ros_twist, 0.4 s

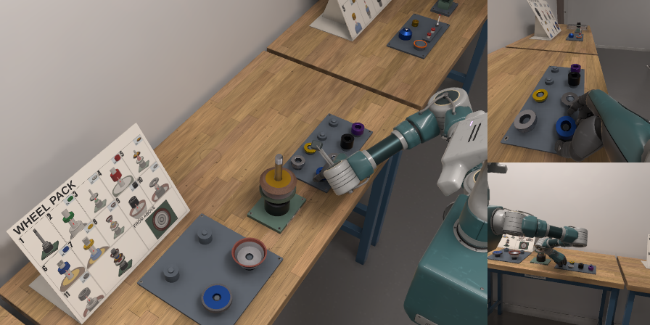R 503 -318 28, 55 -8 -83, -14 -99 0, 34, tips 15 13 124, 15 81 126, 6 44 74, -10 40 66, -21 39 59. Base. Camera 32 709 1244, 41 -55 -73, -81 -58 -2

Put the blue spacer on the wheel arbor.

twist: {linear: {x: 0.000, y: 0.000, z: 0.000}, angular: {x: 0.00, y: 0.00, z: 0.00}}
gripper: {position: 0.026}
thumb: {thumb_x: 0.000, thumb_y: 0.016, thumb_z: 0.000}
index: {index_x: 0.001, index_y: -0.019, index_z: 0.000}
middle: {middle_x: 0.000, middle_y: 0.000, middle_z: 0.000}
ring: {ring_x: 0.000, ring_y: 0.000, ring_z: 0.000}
little: {little_x: 0.000, little_y: 0.000, little_z: 0.000}
cmd_vel: {linear: {x: 0.000, y: 0.000}, angular: {z: 0.000}}
